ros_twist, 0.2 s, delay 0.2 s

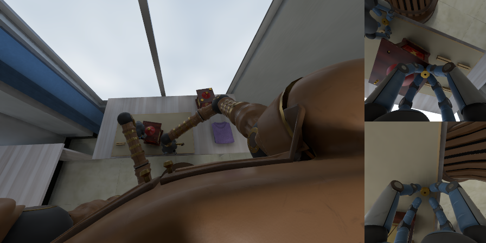R 364 -11 779, 0 0 -100, -44 90 0, 37, tips 0 -28 178, 29 0 179, -1 28 179, -28 1 179. L 505 172 943, 0 -1 -100, -73 68 0, 20, tips 0 19 179, 19 0 179, 0 -21 178, -21 0 178. Camera 93 -22 1848, 41 -15 -90, -35 -94 0

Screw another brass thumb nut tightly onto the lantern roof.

right_twist: {linear: {x: 0.000, y: 0.000, z: 0.000}, angular: {x: 0.00, y: 0.00, z: 0.00}}
right_gripper: {position: 0.037}
right_thumb: {thumb_x: 0.000, thumb_y: 0.000, thumb_z: 0.000}
right_index: {index_x: 0.000, index_y: 0.000, index_z: 0.000}
right_middle: {middle_x: 0.000, middle_y: 0.000, middle_z: 0.000}
right_ring: {ring_x: 0.000, ring_y: 0.000, ring_z: 0.000}
left_twist: {linear: {x: 0.000, y: 0.003, z: 0.003}, angular: {x: 0.05, y: 0.01, z: -1.01}}
left_gripper: {position: 0.005}
left_thumb: {thumb_x: 0.000, thumb_y: 0.000, thumb_z: 0.000}
left_index: {index_x: 0.000, index_y: 0.000, index_z: 0.000}
left_middle: {middle_x: 0.000, middle_y: 0.000, middle_z: 0.000}
left_ring: {ring_x: 0.000, ring_y: 0.000, ring_z: 0.000}
